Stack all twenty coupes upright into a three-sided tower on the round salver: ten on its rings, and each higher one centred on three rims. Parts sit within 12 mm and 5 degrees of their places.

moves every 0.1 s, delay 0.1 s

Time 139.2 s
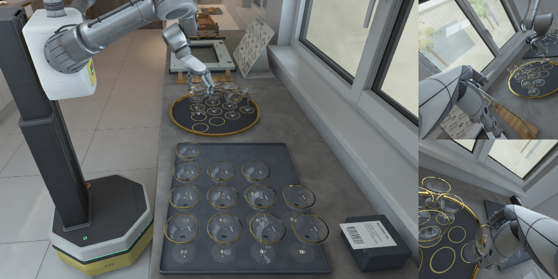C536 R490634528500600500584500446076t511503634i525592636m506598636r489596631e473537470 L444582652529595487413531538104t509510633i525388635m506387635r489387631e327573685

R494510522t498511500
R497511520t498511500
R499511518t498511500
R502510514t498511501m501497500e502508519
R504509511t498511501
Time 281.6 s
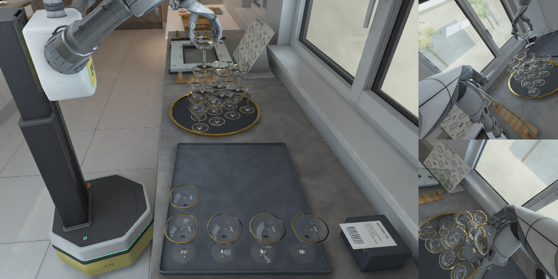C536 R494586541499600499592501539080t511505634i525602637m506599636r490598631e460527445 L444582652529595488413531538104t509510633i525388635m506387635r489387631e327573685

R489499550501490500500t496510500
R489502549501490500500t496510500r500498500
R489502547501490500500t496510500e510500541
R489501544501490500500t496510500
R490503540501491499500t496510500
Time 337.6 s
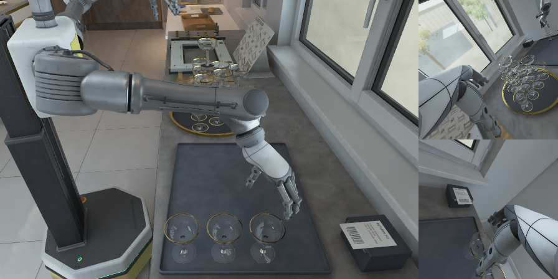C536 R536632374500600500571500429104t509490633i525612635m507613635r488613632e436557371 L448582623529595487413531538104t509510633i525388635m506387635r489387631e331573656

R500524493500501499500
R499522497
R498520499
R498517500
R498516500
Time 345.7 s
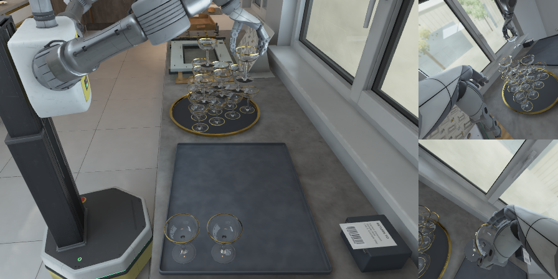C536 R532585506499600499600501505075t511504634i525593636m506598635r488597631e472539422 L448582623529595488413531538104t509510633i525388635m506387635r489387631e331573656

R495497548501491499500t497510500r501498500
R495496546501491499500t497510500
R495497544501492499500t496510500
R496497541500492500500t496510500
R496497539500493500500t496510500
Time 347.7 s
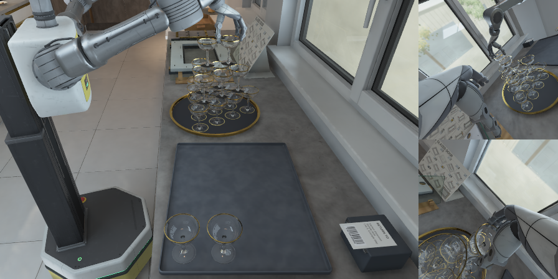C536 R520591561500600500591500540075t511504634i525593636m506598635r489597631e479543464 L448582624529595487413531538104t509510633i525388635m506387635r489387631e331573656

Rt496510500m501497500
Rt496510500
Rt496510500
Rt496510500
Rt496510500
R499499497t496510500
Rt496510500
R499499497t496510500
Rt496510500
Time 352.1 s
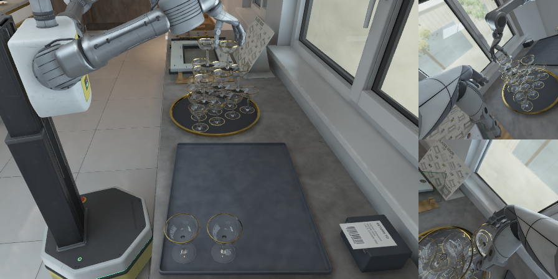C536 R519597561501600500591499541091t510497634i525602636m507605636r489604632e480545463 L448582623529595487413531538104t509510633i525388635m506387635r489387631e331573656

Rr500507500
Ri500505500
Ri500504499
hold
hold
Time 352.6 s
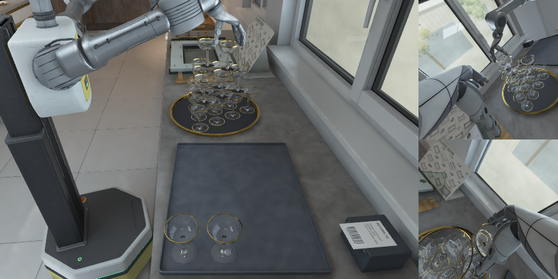C536 R519597561501600500591499541104t509490633i525611635m506613636r489613632e480545463 L448582623529595487413531538104t509510633i525388635m506387635r489387631e331573656

R500497498
R500495498
R499493498
R499492498
R500489499500500501500
R500487499
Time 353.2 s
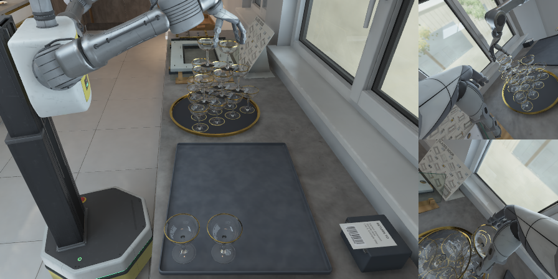C536 R519595561501600500591499541104t509490633i525610636m506613636r489613632e479544463 L448582623529595487413531538104t509510633i525388635m506387635r489387631e331573656

R498485499
R498484499
R499485499
R499488498
R499492498
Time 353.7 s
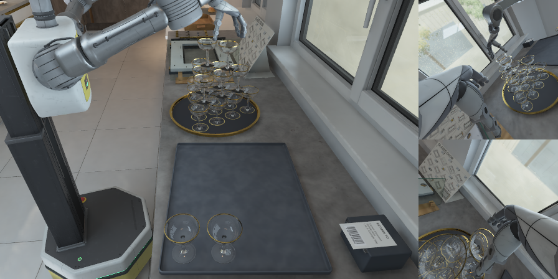C536 R519588561500600500591500541104t509490633i525610636m506613636r489613632e478541464 L448582623529595487413531538104t509510633i525388635m506387635r489387631e331573656

R500495498
hold
hold
R498499495500501500500
R498499491500502500500
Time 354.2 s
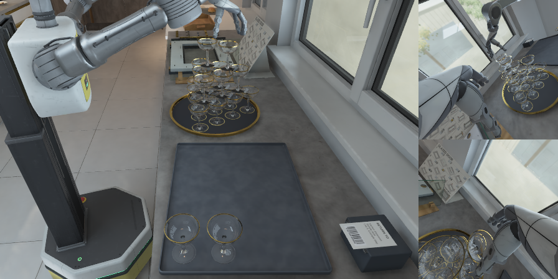C536 R519586561500600500591500541104t509490633i525610636m506613636r489613632e478541464 L448582623529595487413531538104t509510633i525388635m506387635r489387631e331573656

R498497484500503500500
R498496478500503500500
R498495469500505501500
R498494462500506501500
R498495456499508500500
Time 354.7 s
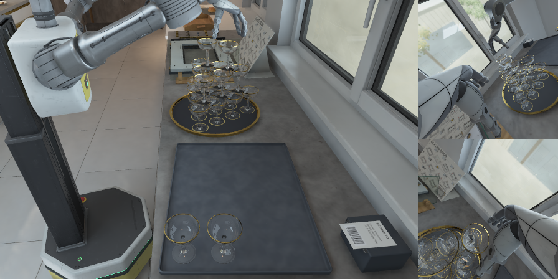C536 R518585552500600500593500536104t509490633i525610636m506613636r489613632e478539456 L448582624529595487413531538104t509510633i525388635m506387635r489387631e331573656

R497496452499508500500
R496499450500509500500
R496503449500509501500
R497507447499509501500
R498509447499509501500
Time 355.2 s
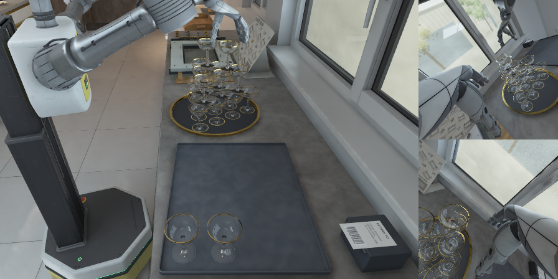C536 R517584528500600501598499521104t509490633i525610636m506613636r489613632e475537436 L448582623529595487413531538104t509510633i525388635m506387635r489387631e331574656

R498511448499509501500
R497512450499509501500e488503465
R496513452499509500500
R495513452499509500500
R496513449499509500500
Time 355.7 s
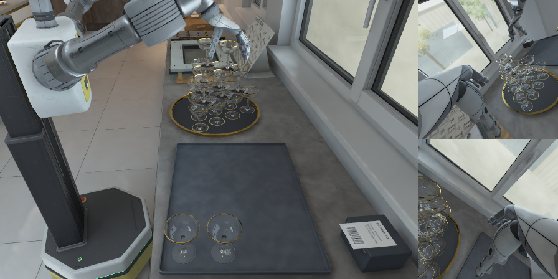C536 R516590502500600500600500505104t509490633i525610636m506613636r489613632e469538415 L448582623529595487413531538104t509510633i525388635m506387635r489387631e331574656

R497513448500509501500
R497512448500509501500
R498511448500509500500
R497512448499509500500e478506469
R496514449499509501500
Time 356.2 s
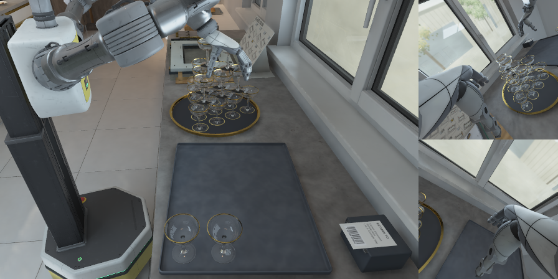C536 R514597476500600500599500489104t509490633i525610636m506613636r489613632e459543396 L448582623529595487413531538104t509510633i525388635m506387635r489387631e331574656

R495513450499509500500
R495513450500510500500
R495514449500509500500
R497515447499509500500
R498514447499509501500
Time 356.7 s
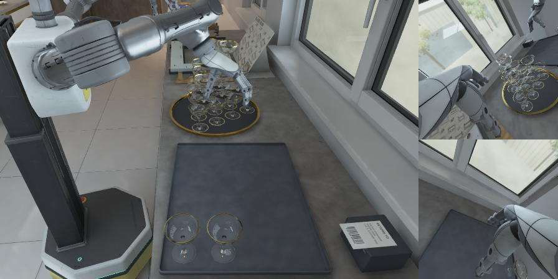C536 R512604450500600500596500473104t509490633i525610636m506613636r489613632e444548380 L448582623529595487413531538104t509510633i525388635m506387635r489387631e331573656

R498513447500509501500
R498513448500509500500
R497513449499509499500
R496512450499509500500
R495512450500509500500
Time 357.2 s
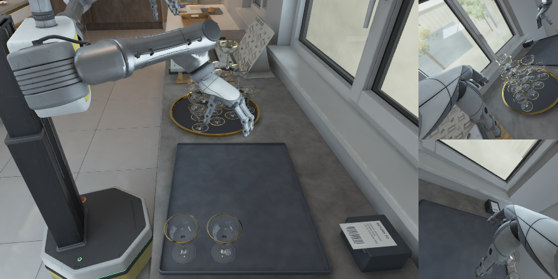C536 R512612422500600500591500458104t509490633i525610636m506613636r489613632e429552369 L448582623529595487413531538104t509510633i525388635m506387635r489387631e331573656

R496513449500509500500
R496513449500509500500
R496513450499509500500
R496513452499509499500e483505494
R497514456500508499500
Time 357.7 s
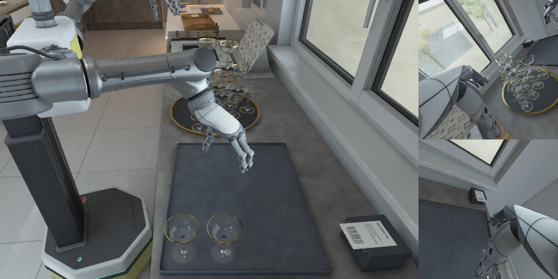C536 R510619396499600500583501444104t509490633i525610636m506613636r489613632e416554364 L448582623529595487413531538104t509510633i525388635m506387635r489387631e331573656

R499515460500507499500
R499518464499507500500
R499519469499506500500
R498521476500505500500
R497521481500504499500
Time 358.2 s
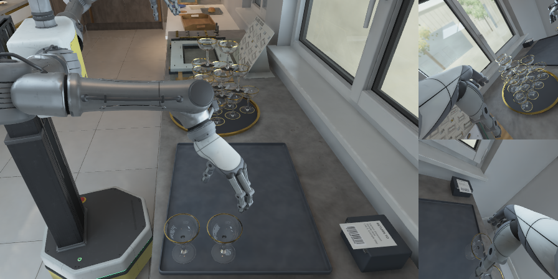C536 R509628376499600500575501433104t509490633i525610636m506613636r489613632e411555363 L448582623529595487413531538104t509510633i525388635m506387635r489387631e331573656

R497522487
R498523492499501500500
R499521496499501500500
R499519498
R498517500
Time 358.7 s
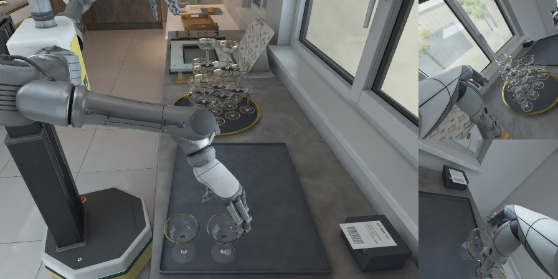C536 R509640369499600499572500430104t509490633i525610636m506613636r489613632e414555363 L448582623529595487413531538104t509510633i525388635m506387635r489387631e331573656

R498515500
R498512501
R499509501
R499506501
R499504501
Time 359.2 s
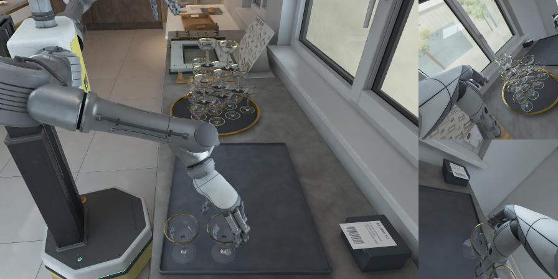C536 R509648369499600499572500430104t509490633i525610636m506613636r489613632e417556364 L448582623529595487413531538104t509510633i525388635m506387635r489387631e331573656

hold
R499500500
hold
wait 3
R499499501
R499499502
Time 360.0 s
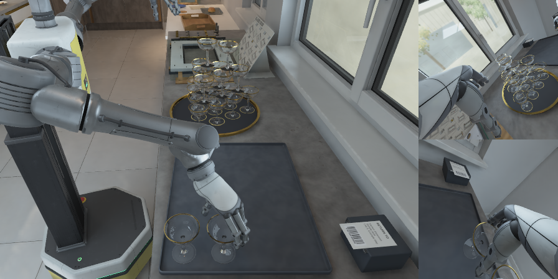C536 R509650369499600499572500430104t509490633i525610636m506613636r489613632e418556364 L448582623529595487413531538104t509510633i525388635m506387635r489387631e331573656

hold
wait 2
Rt501506501i500499500m500496500r500497500
Rt501508501i500497500m500495500r500495500
hold
Rt501505500i501506498m500496499r500496500
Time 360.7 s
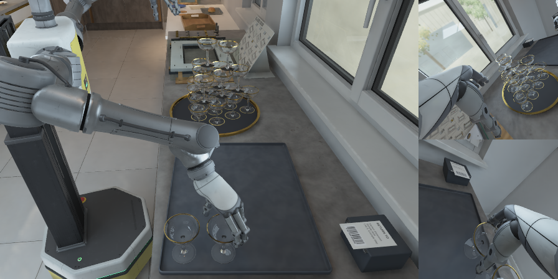C536 R509650370499600499572500430096t510495634i524606637m506609636r489610632e418556364 L448582623529595488413531538104t509510633i525388635m506387635r489387631e331573656

Rt501504500m500496500r500496500
Rt501504500m500495500r500496500
Rt501505500m500495500r500496500
Rt501505500m500495500r500496500
Rt501505500m501500500r500496500
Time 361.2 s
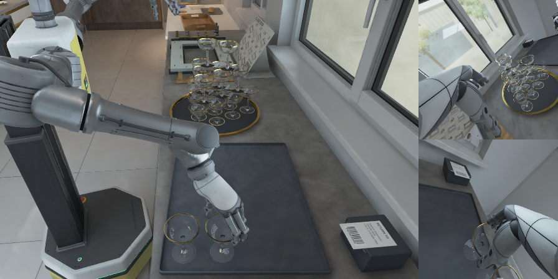C536 R509650370499600499572500430085t511503634i525607636m506602635r489603631e418556364 L448582623529595487413531538104t509510633i525388635m506387635r489387631e331573656

Rt500502500i500503499m500499500r499500500
Rt500506501i500501500m500497500r500501500
Rt500510501i500498501m500495500
Rt500511500
Rt500509500m500494500
Rt500508500m500493500
Rt500509500
Rt499509500
Rt499509500
Rt499509500
Rt499509500
Rt499509500
R499497500t499509500
R499495500t499509500
R499492501t499509500
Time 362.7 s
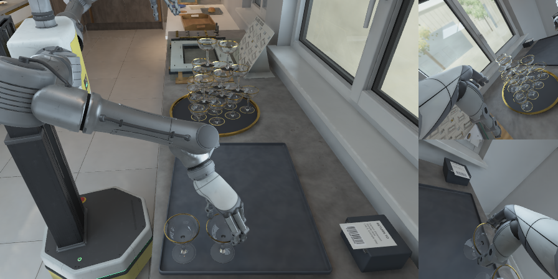C536 R509650370499600499572500430081t511507634i525605637m507603635r489602631e418556364 L448582623529595487413531538104t509510633i525388635m506387635r489387631e331573656

R499487501t499509500
R498482501t499509500
R498478500t499509500
R500472500t499509500
R501467500t499509500e491501497
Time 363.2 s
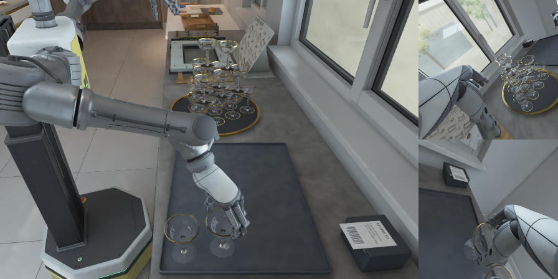C536 R509643370499600499572500430081t511507634i525605637m507603635r489602631e415555363 L448582623529595488413531538104t509510633i525388635m506387635r489387631e331573656

R502461502t499509500
R501455505t499509500
R499453510t499509500
R498452517500499500500t499509500
R498456525t499508500
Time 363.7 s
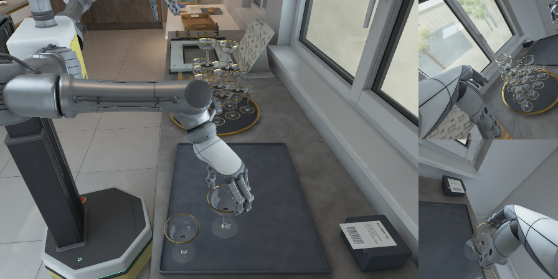C536 R509622372500600499572500430081t511507634i525605637m507603635r489602631e409555362 L448582623529595488413531538104t509510633i525388635m506387635r489387631e331573656

R497463533500499500500t498508500
R497472541500498500500t498509500
R495480547500498501500t498509500
R494485550t498509500
R495487550500498501500t498509500
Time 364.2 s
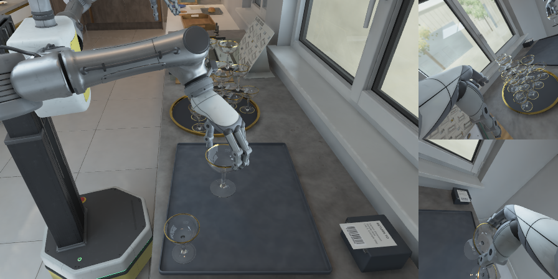C536 R508605390500600499573500432081t511507634i525605637m507603635r489602631e413554363 L448582623529595488413531538104t509510633i525388635m506387635r489387631e331573656

R495488550t498509500
R494488552501498500500t498509500
R494487553501498500500t498509500
R495485553t498509500
R497484553500498500500t498508500e537489523
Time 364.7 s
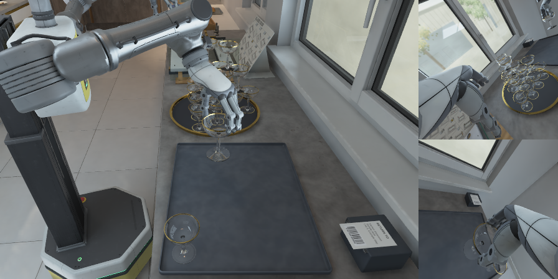C536 R506599416500600500575500434081t511507634i525605637m507603635r489602631e427551369 L448582623529595488413531538104t509510633i525388635m506387635r489387631e331573656

R497484552500498500500t498508500
R496485552500498501500t498509500
R494487550500498501500t498509500
R494488549500498500500t498509500e532486532
R495488548501498500500t498509500
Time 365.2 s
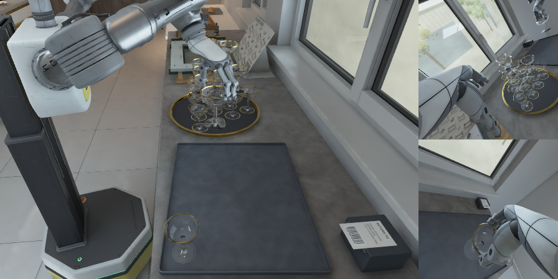C536 R504592443500600499577500436081t511507634i525605637m507603635r489602631e445545382 L448582623529595488413531538104t509510633i525388635m506387635r489387631e331573656

R496488548501498500500t498509500
R496489548500498500500t498508500e527486539
R495489549500498500500t498508500e522480542
R494489550501498500500t498509500e516475544
R494491550501498500500t497509500e513474546
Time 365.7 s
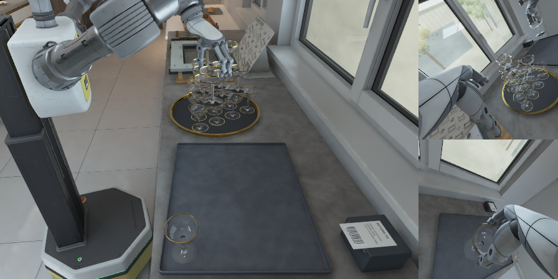C536 R502586469500600499579500439081t511507634i525605637m507603635r489602631e459537401 L448582623529595488413531538104t509510633i525388635m506387635r489387631e331573656

R494494550500498500500t497509499e510474548
R494496551500498500500t497508499
R493496551501498500500t497508500e511487549
R493497549501498500500t497509500i500499500m500492500r500499500e506486548
R493497547501498500500t497510500e502484548
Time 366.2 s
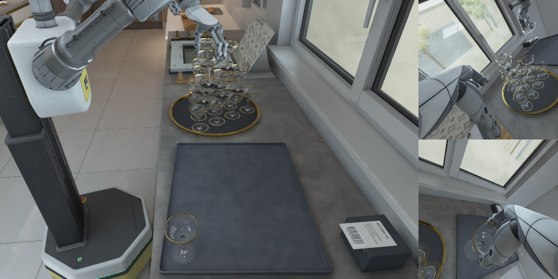C536 R500583496500600499581500441081t511507634i525605637m507603635r489602631e465525426 L448582624529595487413531538104t509510633i525388635m506387635r489387631e331573656

R493496544501498499500t497510500
R493496541501498499500t497510500i500501500r500499500
R495497537501498500500t497511500
R496497535t497511500
R498499533501499500500t497510500
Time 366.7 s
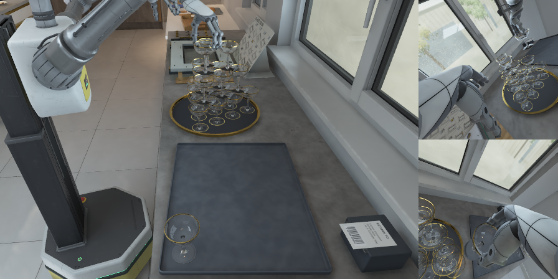C536 R497582520500600500583500444081t511506634i525604637m507602636r489601631e466520448 L448582624529595487413531538104t509510633i525388635m506387635r489387631e331573656

R499501531t497510499i500499500r500498500
R501504528500498499500t497510499
R502506524t497510500e500504527
R503507520t497510500
R503507517501499500500t497510500i499500500
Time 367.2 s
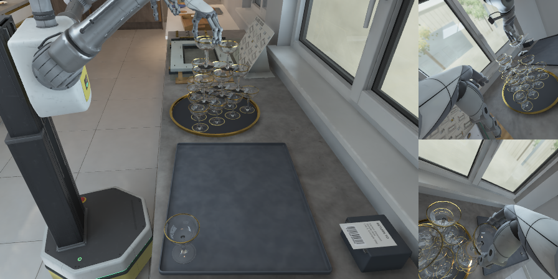C536 R497584536500600499584500446080t511507634i525604637m507603635r489601631e467522464 L448582624529595487413531538104t509510633i525388635m506387635r489387631e331573656

R503508514t497510500
R503507511t497510500
R503506509t497510500
R502505507t497510499
R502503505t497510499i500499500
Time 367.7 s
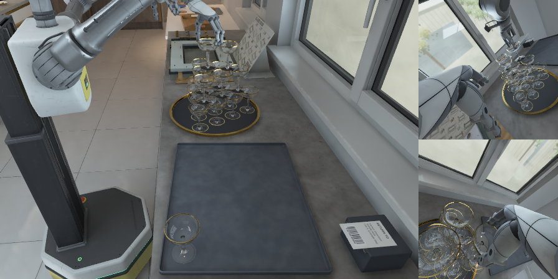C536 R499588544499600500585500447081t511507634i524604637m507603635r489601631e468525472 L448582623529595487413531538104t509510633i525388635m506387635r489387631e331573656

R501502502t496510499
R500501500t496510500
R499500499t496510500
Rt496510500
Rt496510500
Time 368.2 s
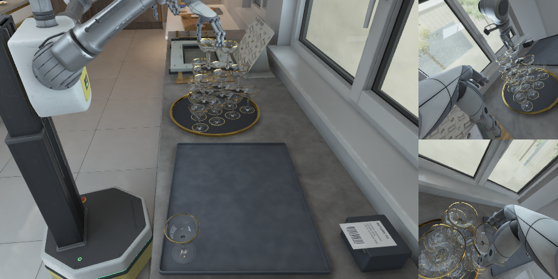C536 R500589546500600500585500447080t511507634i525604637m507603635r489601631e468526474 L448582623529595487413531538104t509510633i525388635m506387635r489387631e331573656

Rt496510500
Rt496510500
Rt496510499
R500498497t496510499
Rt496510499i501500500
R499499497t495510500
Rt495510500i499500500
Rt495510500i499500500
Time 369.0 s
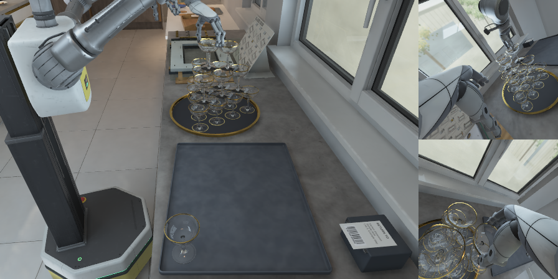C536 R500589546500600500585500447080t511507634i525604637m507603635r489601631e468526474 L448582623529595487413531538104t509510633i525388635m506387635r489387631e331573656

R499499499t496511499i499499500
R499500499500499499500t495511499
R499502500t495511499m500492499
R500503500t495511500m500492500
R501504500500500499500t495511500
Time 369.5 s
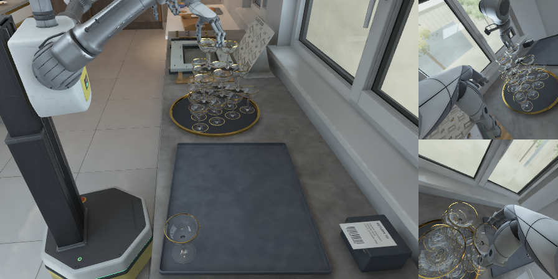C536 R500590546500600500585500447080t511507634i524604637m507603635r489601631e468526474 L448582623529595487413531538104t509510633i525388635m506387635r489387631e331573656

R501505499t495511499
R500505499t495511499i500499500r501498500
R499505499t495511499
R499505500t495511500
R499504500t495511500
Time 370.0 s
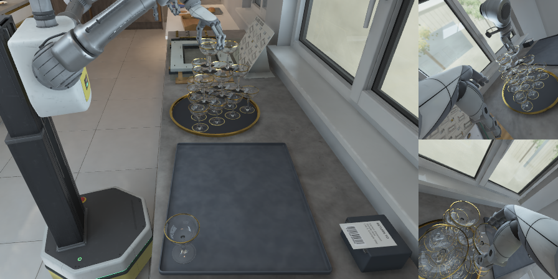C536 R501593547501600500585499447080t511507634i524603637m507603635r489601631e469528475 L448582623529595487413531538104t509510633i525388635m506387635r489387631e331573656

R500503499t495511500
Rt495511499
R499501497t495511499
R499501497t495511499
R499501497500500499500t495511500
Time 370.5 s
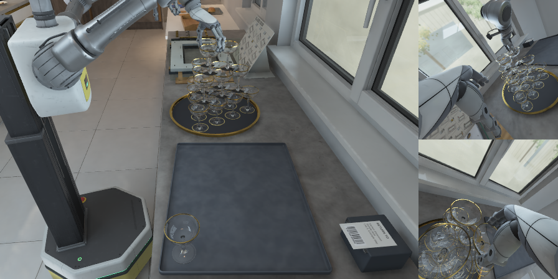C536 R501595547501600500585499447080t511507634i524603637m507603635r489600631e469529475 L448582623529595487413531538104t509510633i525388635m506387635r489387631e331573656

R499501498t494511500
R499499499500500500500t494511500
Rt494511499
Rt494511499
Rt494511499
